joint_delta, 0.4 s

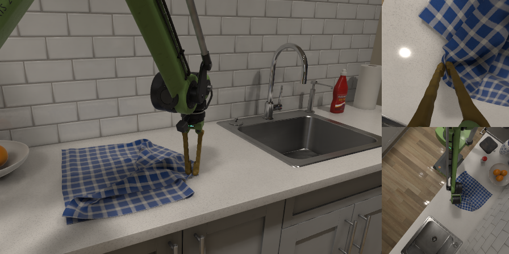R joints -40 44 140 -1 89 -13, 626 477 928, 0 0 -100, -79 61 0, 2. Torso joints 359. Camera 251 -263 1352, 42 85 -33, 90 -44 1

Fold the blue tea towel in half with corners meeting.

R500500500500500500501
